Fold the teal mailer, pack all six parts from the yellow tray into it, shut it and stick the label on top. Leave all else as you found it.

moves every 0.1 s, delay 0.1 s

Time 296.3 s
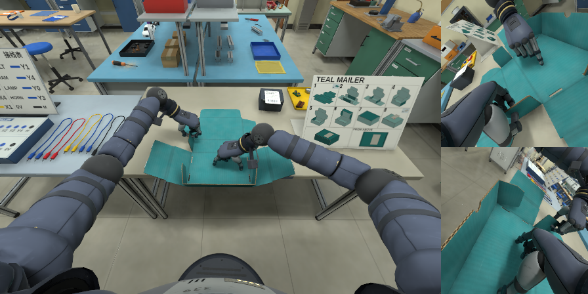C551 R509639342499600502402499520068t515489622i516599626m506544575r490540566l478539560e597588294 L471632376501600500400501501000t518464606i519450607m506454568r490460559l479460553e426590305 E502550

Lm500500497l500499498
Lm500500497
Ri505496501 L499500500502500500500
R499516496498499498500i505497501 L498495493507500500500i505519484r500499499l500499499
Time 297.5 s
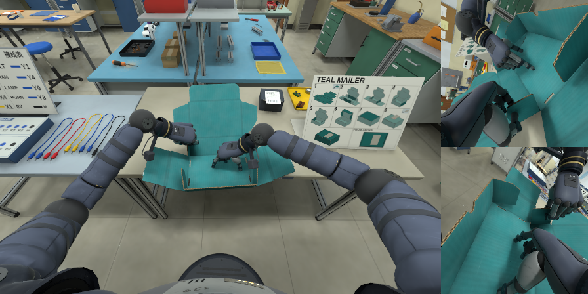C551 R509639341499600500402499518066t514491623i520600625m506544575r490540566l478539560e598588294 L471626356501586551400501500000t516464606i519450608m506455563r490457556l478458551e403606276 E502550

R501465498500501498500 L500522476513501500500
R500447496501503499500t500498501i496502500 L500519486507501500500
R500450489501508501500t500497500i497507498 L499515496
R499467480503517505500t500497500i498507498 Li505519484
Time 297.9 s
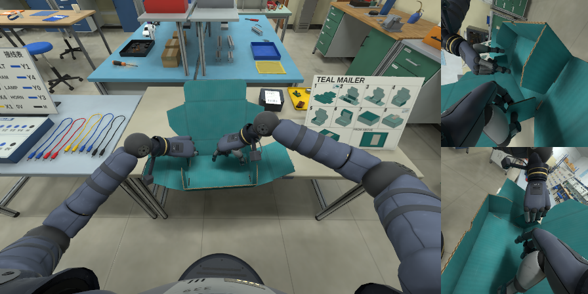C551 R509621338499600501403499524069t515489623i516602625m506544575r490540566l478539560e602582296 L471628351502580561400502501000t516464605i519450608m506455563r490457556l478458551e399609266 E502550

R499483471505525509500
R497491466506528512500t500499500
R496496466507528513500i500504499
R495502469509526514500
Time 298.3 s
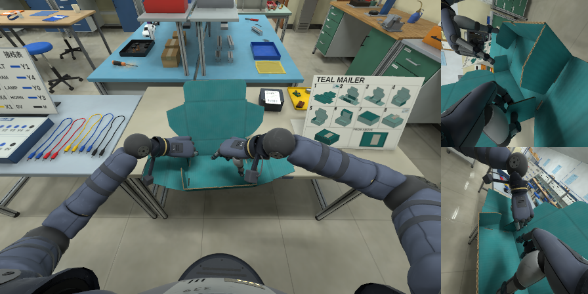C551 R507615322485597516424478561072t515488623i515604624m506544575r490540566l478539560e610589284 L471628351502580560400501501000t516464605i519450608m506455563r490457556l478458551e399609266 E502550

R496509474511523515500
R496516479514519516500
R496520483515516515500
R497515489511510509500
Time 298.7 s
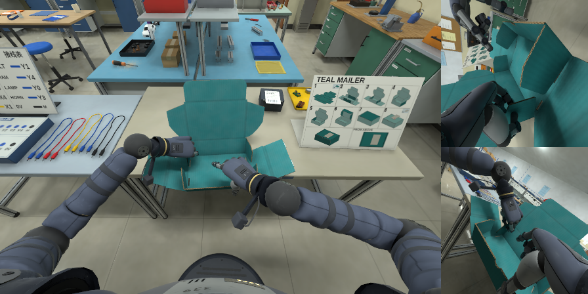C551 R505620314472588538448453571072t515488623i515606624m506544575r490540566l478539560e609607262 L471628351502580560400501501000t516464605i519450608m506455563r490457556l478458551e399609266 E502550

R499508497
hold
hold
R500502502500500500500
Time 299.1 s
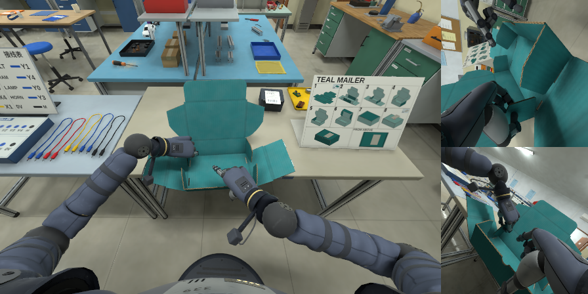C551 R505621313471586542451449571072t515488623i515606624m506544575r490540566l478539560e608610257 L471628351502580560400502501000t516464605i519450608m506455563r490457556l478458551e399609266 E502550

hold
L499513501500500501500
L500514499504500502500
L500516497508500502500
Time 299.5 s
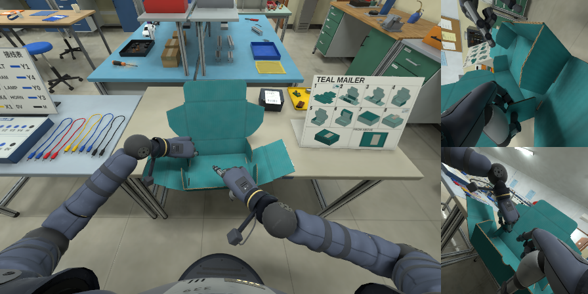C551 R505621313471586543451448570072t515488623i515606624m506544575r490540566l478539560e608610257 L471628350501576565400500501000t516464605i519450608m506455563r490457556l478458551e398609264 E502550

L499517497510500502500
L499517497510500502500
R499501502 L499517498510501502500
L499517500509501501500
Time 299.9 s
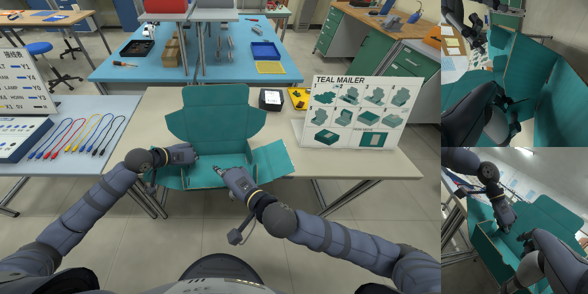C551 R505621313471586543451448570072t515488623i515606624m506544575r490540566l478539560e608610257 L471630348500565576400499501000t516464606i519450608m506455563r490457556l478458551e397611256 E502550

hold
L499510502
hold
R500501501
L499509503
L499509505499501501500
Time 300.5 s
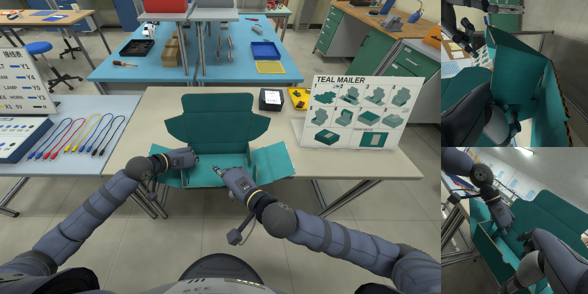C551 R505621313471586543451448570072t515488623i515606624m506544575r490540566l478539560e608610256 L471631348501562579400499501000t516464606i519450608m506455563r490457556l478458551e397612253 E502550

L500509508499502501500
L500509511498503501500
L501510511498503501500
L501510509
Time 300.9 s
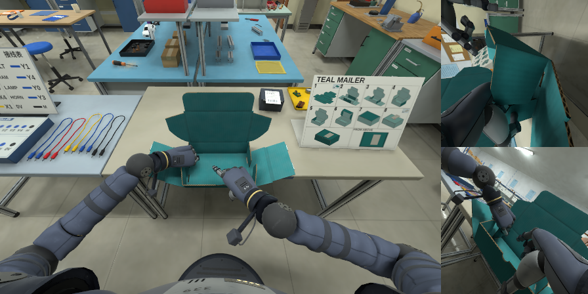C551 R505621313471586543451448570072t515488623i515606624m506544575r490540566l478539560e608610256 L472631351503562579400499505000t516464606i519450608m506455563r490457556l478458551e396610257 E502550

L501509507498501501500
L500507506496501501500
L500504506494501501500
L499502506493500501500
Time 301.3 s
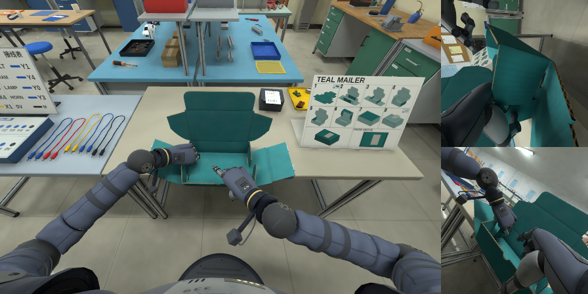C551 R505621313471586543451448571072t515488623i515606624m506544575r490540566l478539560e608610256 L472631352504565576400499507000t516464606i519450608m506455563r490457556l478458551e397609259 E502550

L500501505494500501500
hold
hold
hold
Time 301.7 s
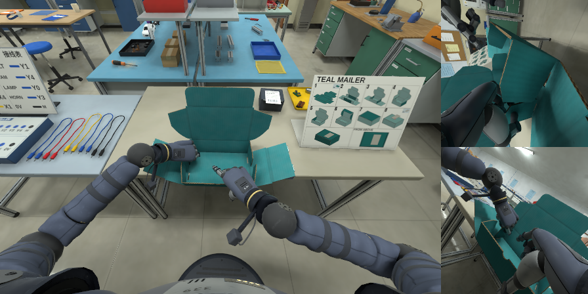C551 R505621313471586542451448571072t515488623i515606624m506544575r490540566l478539560e608610256 L472630353504568573400499507000t516464606i519450608m506455563r490457556l478458551e397609262 E502550

hold
R493506504500501500500t500506502i500489502
R485512507t500512501i500483500
R481514508500501500500i500485497 L499504501
R482512509500501500500t500510499i500488488e480510507
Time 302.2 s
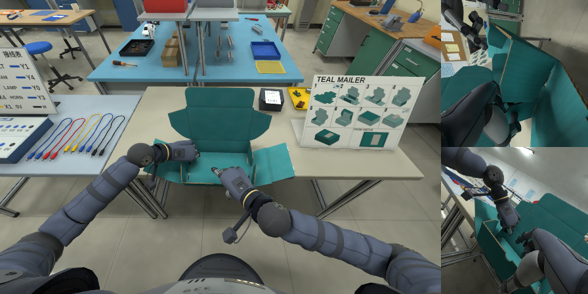C551 R500625315471586543452448571053t516498625i515589624m506544575r490540566l478539560e602614257 L472630353504568573400499507000t516464606i519450608m506455563r490457556l478458551e397609262 E502550

R487507511500501500500t500509495i500495492e485505510
R492501514500501500500t500510490i500497493e490501511
R497498514t499504493
R500496513t499503493
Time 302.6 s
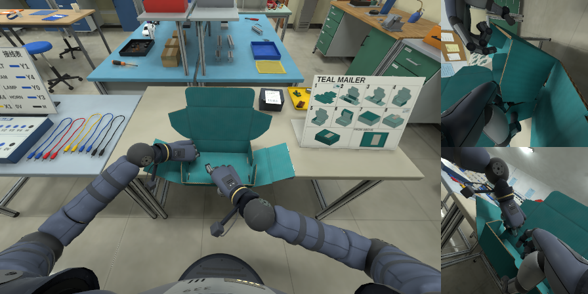C551 R496627321472586543453449572038t516510616i516582614m506544575r490540566l478539560e598615261 L472630353504568573400499507000t516464606i519450608m506455563r490457556l478458551e397609262 E502550

R501496512t500503499i500497499m500500499
R501497511t500508500i500493499m500500497r500500498l500500498
Rt500501498i500501499m501500500r499500500l501500500
R500499502t499501496m500500501r500500501
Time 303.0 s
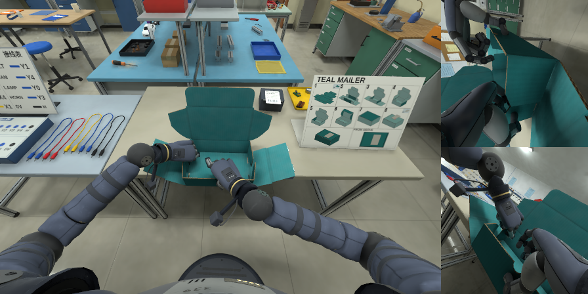C551 R496625325472586543453449572033t516512615i515577613m506544573r490540565l478539559e597614264 L472630353504568573400499507000t516464606i519450608m506455563r490457556l478458551e397609262 E502550

Rt499499495i500504500r500500501l500500501
R500501499t499500498
R499504489t500500501
R499507481
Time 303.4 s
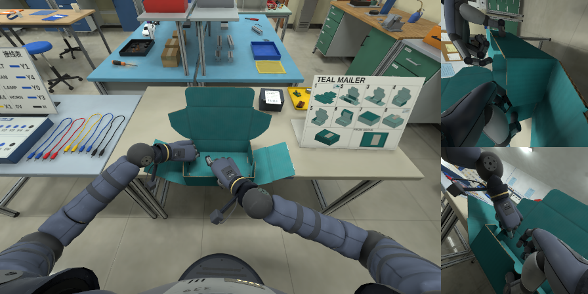C551 R496626323472586543453448572036t515512611i515582612m506544574r490540566l478539560e597615262 L472630353504568573400499507000t516464606i519450608m506455563r490457556l478458551e397609262 E502550

R499506485
hold
hold
hold
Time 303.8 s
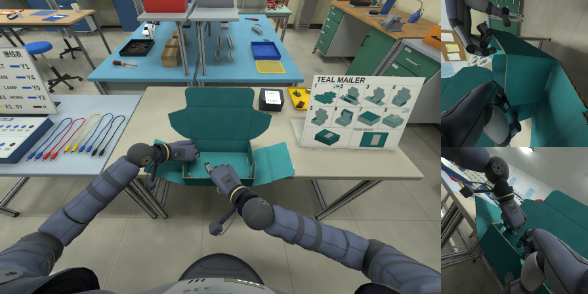C551 R496627319472586543453448572036t515512612i515582612m506544574r490540566l478539560e597616259 L472630353504568573400499507000t516464606i519450608m506455563r490457556l478458551e397609262 E502550

hold
R512486504492500495500
R525472507485499490500e514471541
R534469508484495489500
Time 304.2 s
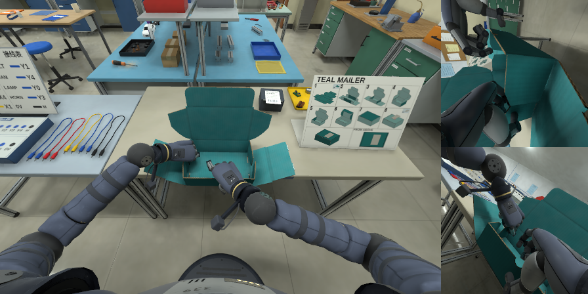C551 R501622320478591534450459576036t515512612i515582612m506544574r490540566l478539560e600610268 L472630353504568573400499507000t516464606i519450608m506455563r490457556l478458551e397609262 E502550

R540474508486491490500
R548477510491485493500
R554479512496480496500
R556481513498480499500
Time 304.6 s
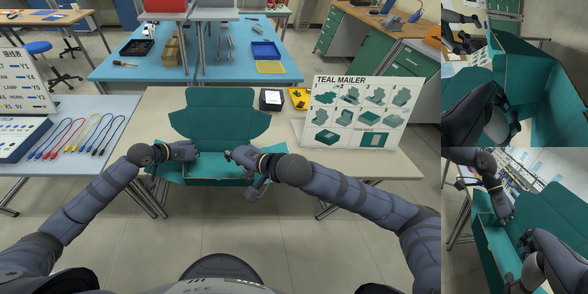C551 R521612324484597518431476568036t515512612i515582612m506544574r490540566l478539560e620589272 L472630353504568573400499507000t516464606i519450608m506455563r490457556l478458551e397609262 E502550

R554481513499480500500
R553482514499480499500
R553483515499480499500
R554483516499480500500
